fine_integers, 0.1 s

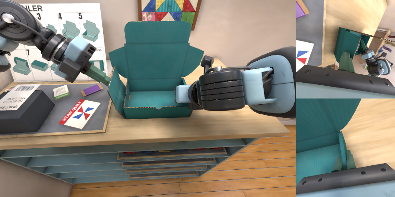R 535 -154 879, 69 -1 -73, -1 -100 1, 9. L 521 103 963, -1 -70 -72, 0 -72 70, 0. Base. Head -3 46. Camera 233 -4 1180, 70 -4 -72, -5 -100 0
53492,-15373,87900,29091,-103,11602,897,52119,10345,96337,23696,-46,-97,0,0,0,0,-508,8001

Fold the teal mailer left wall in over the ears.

53497,-15375,87747,29046,-21,11743,0,52052,9154,96729,23604,-86,1,0,-1,-10,0,-503,7999
